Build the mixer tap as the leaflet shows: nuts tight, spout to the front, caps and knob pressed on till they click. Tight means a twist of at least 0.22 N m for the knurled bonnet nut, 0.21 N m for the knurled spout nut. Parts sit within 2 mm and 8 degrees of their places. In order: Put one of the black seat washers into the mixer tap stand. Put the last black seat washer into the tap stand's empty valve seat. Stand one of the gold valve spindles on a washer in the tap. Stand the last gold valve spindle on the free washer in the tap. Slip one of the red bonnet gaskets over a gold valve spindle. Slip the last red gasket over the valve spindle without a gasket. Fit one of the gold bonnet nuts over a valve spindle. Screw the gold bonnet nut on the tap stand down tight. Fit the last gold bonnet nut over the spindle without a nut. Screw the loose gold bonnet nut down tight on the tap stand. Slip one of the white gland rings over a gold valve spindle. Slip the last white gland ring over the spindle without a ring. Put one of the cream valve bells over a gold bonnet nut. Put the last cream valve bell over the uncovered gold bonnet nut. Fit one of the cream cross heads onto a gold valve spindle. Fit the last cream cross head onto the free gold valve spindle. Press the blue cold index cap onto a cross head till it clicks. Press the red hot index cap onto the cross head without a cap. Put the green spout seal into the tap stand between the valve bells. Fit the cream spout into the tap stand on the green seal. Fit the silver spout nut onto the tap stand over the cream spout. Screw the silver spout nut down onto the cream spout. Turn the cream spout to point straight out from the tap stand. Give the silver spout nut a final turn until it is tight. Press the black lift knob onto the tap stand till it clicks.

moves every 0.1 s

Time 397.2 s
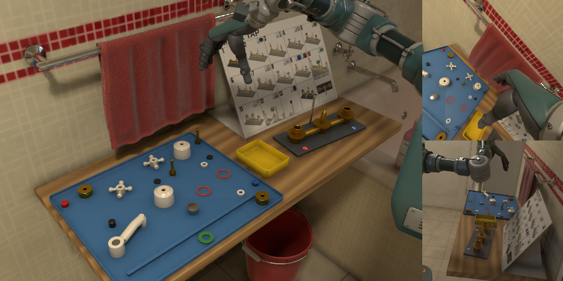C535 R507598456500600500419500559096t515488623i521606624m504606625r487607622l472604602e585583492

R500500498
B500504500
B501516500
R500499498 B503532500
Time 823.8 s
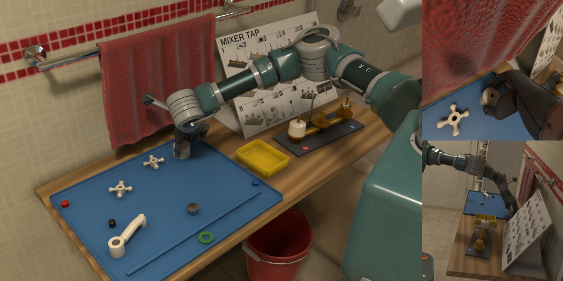C535 R481665480479597507534500594040t515518624i524573625m506573625r490542556l478541551e560590461

R503480498
R508475496
R517472490
R525471484
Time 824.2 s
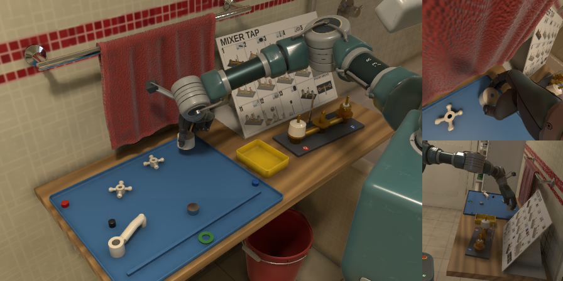C535 R485655478479597508534500594040t515518624i524573625m506573625r490543556l478542551e564585463

R531472482
R536476485
R541482489e536489506
R544487493
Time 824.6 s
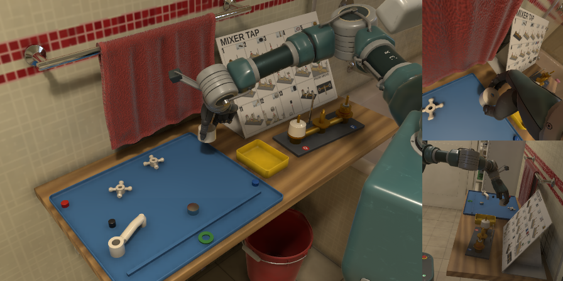C535 R500647473479597508534500594040t515518624i524573625m506573625r490543556l478542551e577580466

R546489496
R547490498
R547490499
R547490499
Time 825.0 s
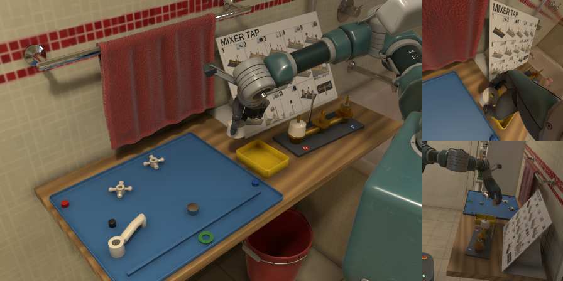C535 R519643473478597508534500594040t515518624i524573625m506573625r490543556l478542551e596579467

R546490499
R546491498
R547490498
R547490499
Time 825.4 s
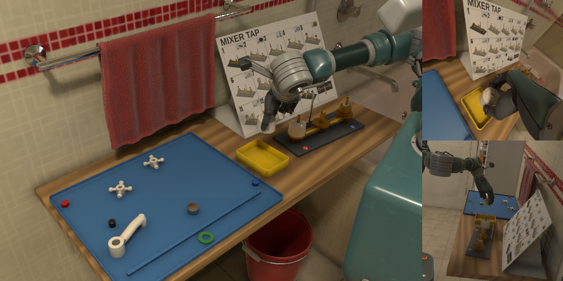C535 R538639473479597508534500594040t515518624i524573625m506573625r490543556l478542551e617583463

R546491502
R543493508
R540496517
R538498523
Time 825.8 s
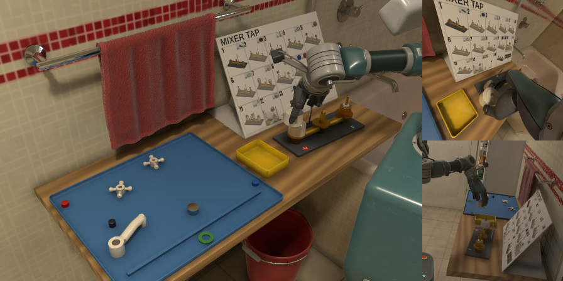C535 R556637478479597507534500594039t515518624i524573625m506573625r490543556l478542551e638590454

R538500527
R538499528
R538500528e530519470
R539499527e526519471
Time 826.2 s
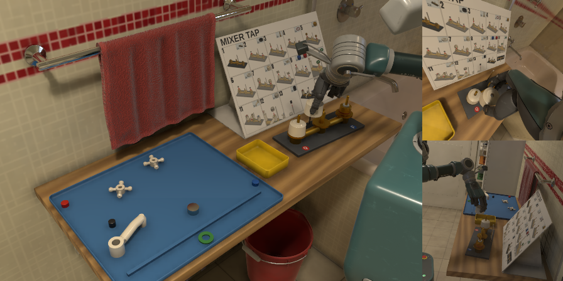C535 R571637489479597507534501594039t515518624i524573625m506573625r490543556l478542551e652597442

R539499527e521517473
R539499527e518513475
R537499528e514510479
R536500529e511507484
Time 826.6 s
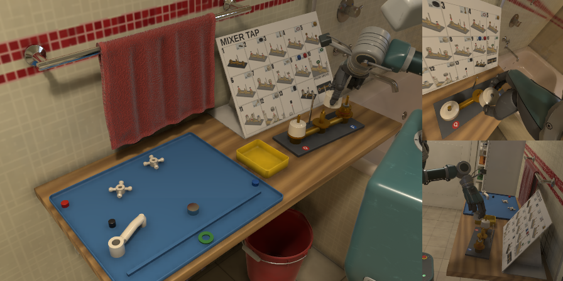C535 R587637501479597507534501594039t515518624i524573625m506573625r490543556l478542551e659603432

R533499532e507505490
R529497535e502502497
R526498537e498499503
R523502534e497498505
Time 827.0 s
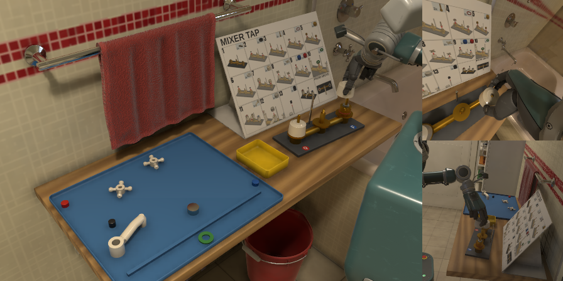C535 R599637516479597507534501594039t515518624i524573625m506573625r490543556l478542551e661604431

R518507526e497499504
R511513516
R505518508
R502521502
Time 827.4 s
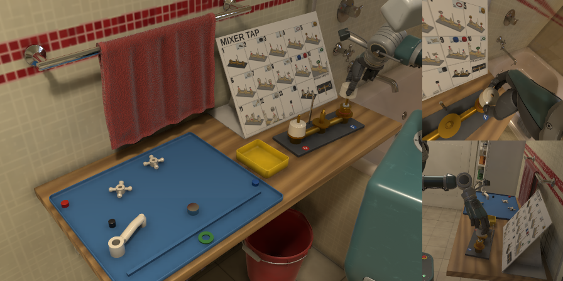C535 R603643522479597507534500594039t515518624i524573625m506573625r490543556l478542551e660603432

R500519499
R500514499
R500509499
R499505499
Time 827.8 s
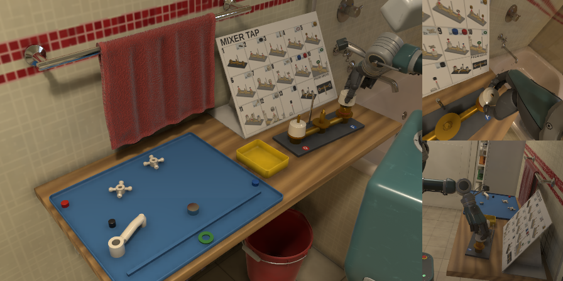C535 R603648522479597508534500594039t515518624i524573625m506573625r490543556l478542551e660603431

R499502498
hold
hold
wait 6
R500499499500500499500e499503501
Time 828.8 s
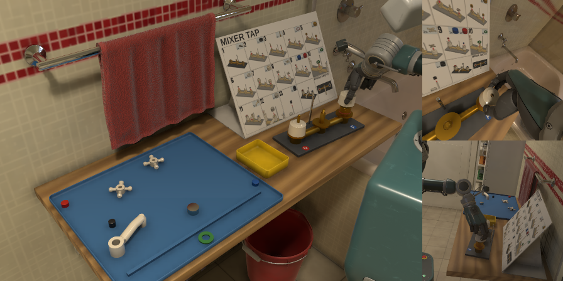C535 R603649522479597508534500594039t515518624i524573625m506573625r490543556l478542551e660603431

R500499499500500497500
R499500499500500497500
R499501499500500498500t502511498i499494499
R500502499
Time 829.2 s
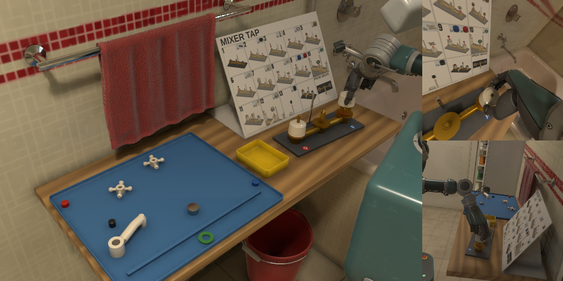C535 R603649522482598507534499594039t516518624i524573625m506573625r490543556l478542551e660603432

R500502499
R500503499
R500503498
R500503499
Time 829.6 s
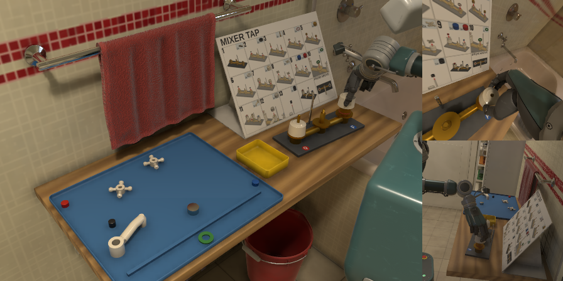C535 R604651522482598507534499594039t516518624i524573625m506573625r490543556l478542551e660603432

R500502499
R500503499
R500502499
R500501499
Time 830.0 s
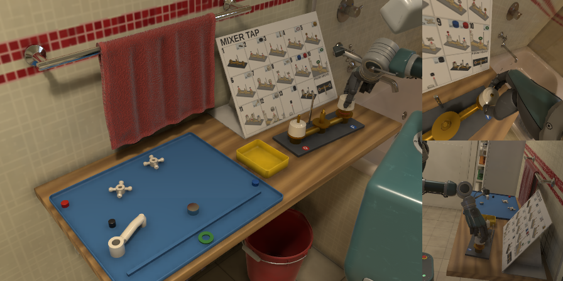C535 R604652522482598507534499594039t516518624i524573625m506573625r490543556l478542551e660602432

hold
Rt500511498
hold
hold
hold
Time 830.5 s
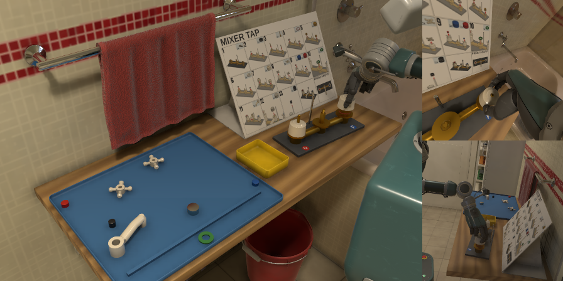C535 R604652522482598507534499594039t516518624i524573625m506573625r490543556l478542551e660602432

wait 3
R499500499
R499502499
R500504499
R500505499
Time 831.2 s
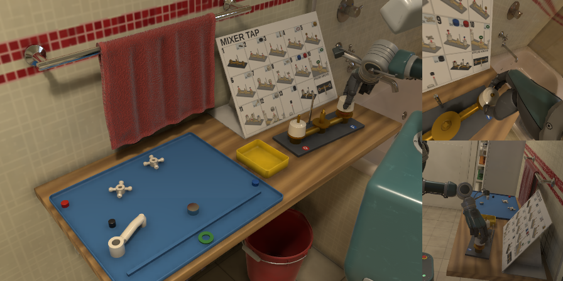C535 R604653522482598507534499594039t516518624i524573625m506573625r490543556l478542551e660602432

R500505498
R499505498t499511498
R500505498
R500504499
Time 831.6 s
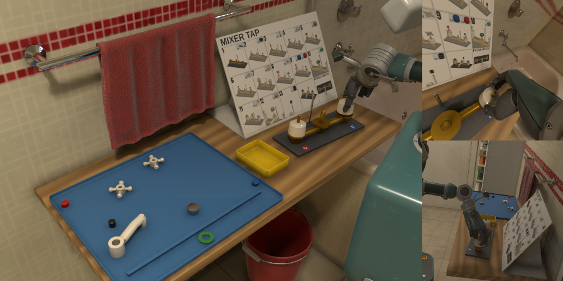C535 R603656522482598507534499594039t515518624i524573625m506573625r490543556l478542551e660602432

R500504499
R500503499
hold
R500500499
hold
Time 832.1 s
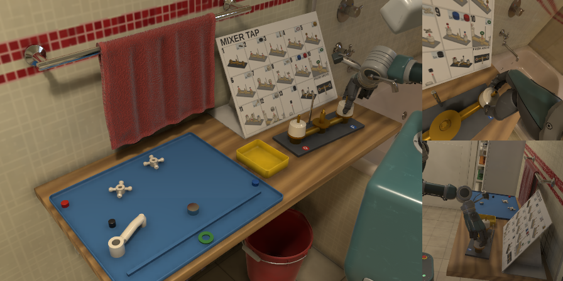C535 R604657522482598507534499594039t515518624i524573625m506573625r490543556l478542551e660602433

hold
Rt501509499i499496500m500496499
Rt500503500i500499500m500499500
Rt500499500i500501500m500501500
Rt500499500m500501500
Rt500498500i500502500m500502500
Rt500498500i500502500m500502500
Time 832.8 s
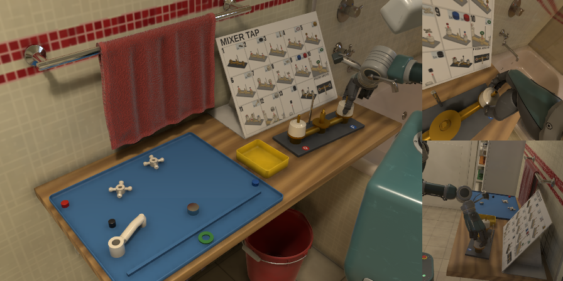C535 R604657522482598507534499594043t515516624i524574625m506575626r490543556l478542551e660602433

Rt500494500i500506500m500507500r500499501l500499501
Rt500493500i500509500m500509500r500499502l501497503
Rt500495500r500498506l500499504
Rr500499504l500499503
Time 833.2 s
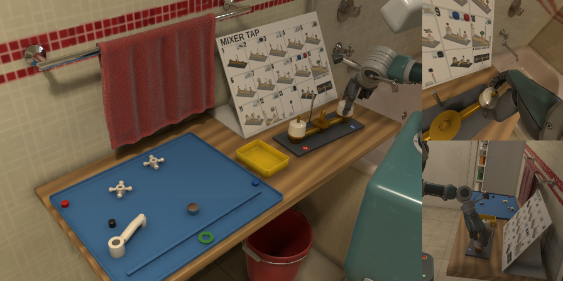C535 R604657522482598507534499594058t514510624i524583625m506583626r490541559l478540553e660602433

Rl500500506
Rr500498503l501499504
Rl501500504
Rr500499503
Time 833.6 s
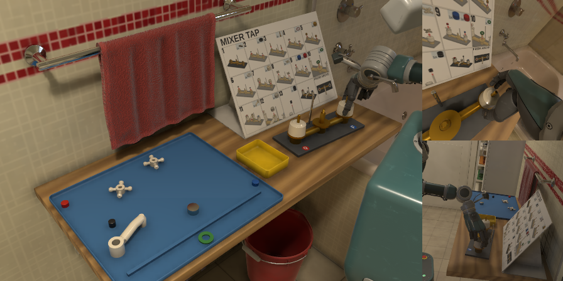C535 R604657522482598507534499594060t514509624i524584625m506584626r490539563l479539558e660602433

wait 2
Rr500501501
Rr500501501
Rr500501501
hold
Rr500500501
R499498498
R499494498e499503500
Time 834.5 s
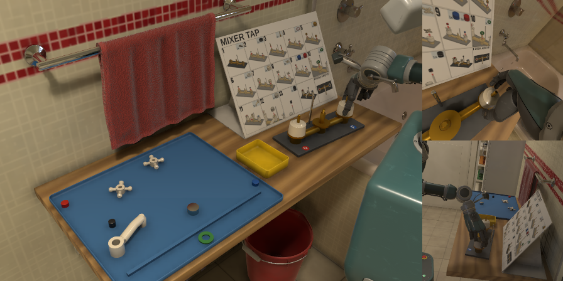C535 R603657522482598507534499594060t514509624i524584625m506584626r490540566l479539559e660602433

R500488498e500503499
R500480499e500502499
R499473497500499499500
R495468494500498499500
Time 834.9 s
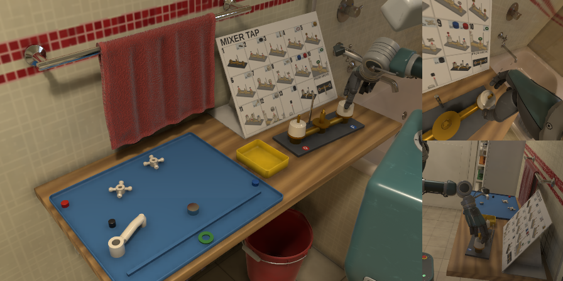C535 R604650522482598507534499594060t514509624i524584625m506584626r490540566l479539559e660603432

R489470487499496498500
R481475480498494496500e498499504
R474481474498493495500e496499506
R469487470498493495500e495498507
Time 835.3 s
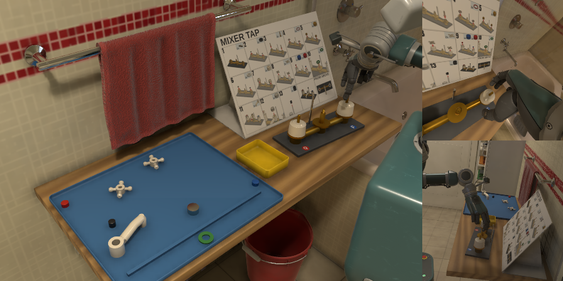C535 R597640515487599504527499596060t514509624i524584625m506584626r490540566l479539559e659602433

R466491468499493496500e494494508
R463495465499494497500e493494510
R462497464499494497500e491493513
R463499464499495497500e489493515
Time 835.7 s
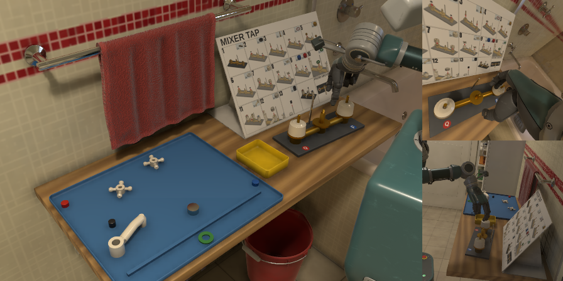C535 R583637501491600503519499598060t514509624i524584625m506584626r490540566l479539559e656600437

R462500465499495497500
R461500465499495498500
R461499464499495498500
R463498464499495497500
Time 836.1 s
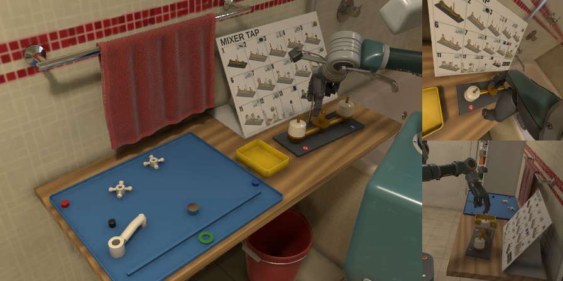C535 R567637487495600501512499599060t514509624i524584625m506584626r490540566l479539559e649595445

R463497465500494497500
R462497464499494497500
R461498465499494498500
R460500468499494498500e458482523
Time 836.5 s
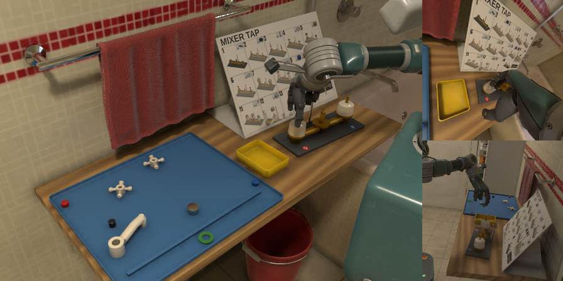C535 R552636473499600500504500600060t514509624i524584625m506584626r490540566l479539559e635588456

R461502472500493499500e458482520
R462503477500491499500e461484516
R463504480500490500500
R462503483500490500500
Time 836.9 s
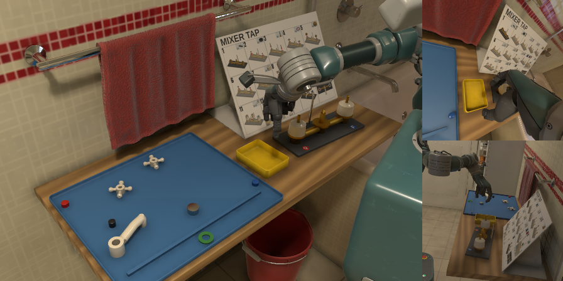C535 R536638464500600500492500600060t515509624i524584625m506584626r490540566l479539559e617582463

R460502482500490500500
R460502481499489500500
R460502481500489501500e462492504
R461502481500490501500e462492502
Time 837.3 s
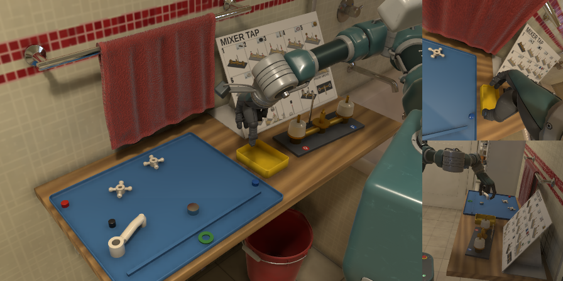C535 R520639457501600500478500597060t515509624i524584625m506584626r490540566l479539559e600578467

R460503481500490501500
R460503482500490500500
R460503482500490500500
R460503482500490501500
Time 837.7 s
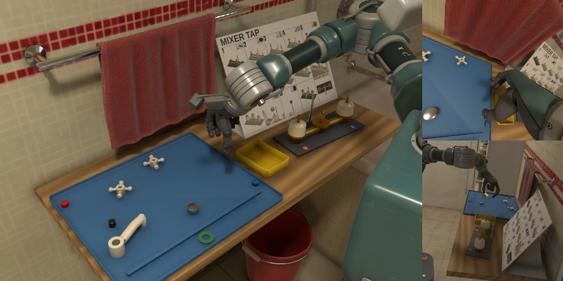C535 R504641450501600500464500593060t515509624i524584625m506584626r490540566l479539559e584576466

R460504481500490501500
R460503481500489501500
R460502481500489500500
R461502482500490500500e468498490
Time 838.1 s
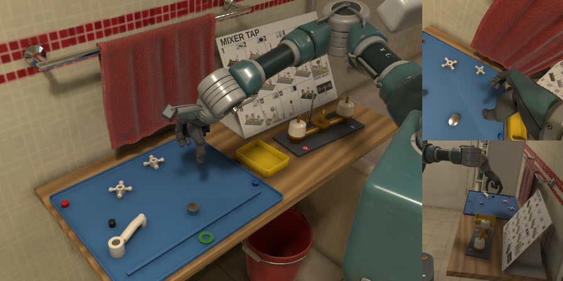C535 R487642443501600500451500587060t515509624i524584625m506584626r490540566l479539559e569577464

R461503484500490501500
R461505488500490501500
R461509494500490501500
R460512500500490501500
